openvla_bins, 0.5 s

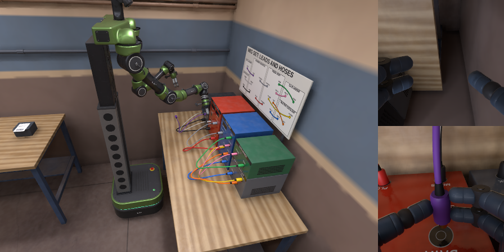R 143 -92 1692, 8 81 58, -23 -55 80, 15, tips 0 -16 129, 12 16 130, -12 16 130. L -116 -400 1963, 30 78 55, -4 -56 83, 60, tips 0 39 138, 12 -38 139, -12 -38 139. Base. Camera 1061, 4 -83 -56

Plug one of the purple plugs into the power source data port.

139 129 127 128 123 129 1 128 128 128 128 128 128 128 128 128 128 128 128 128 128 128 122 128 128 128 128 128 128 128 128 128 128 128 128
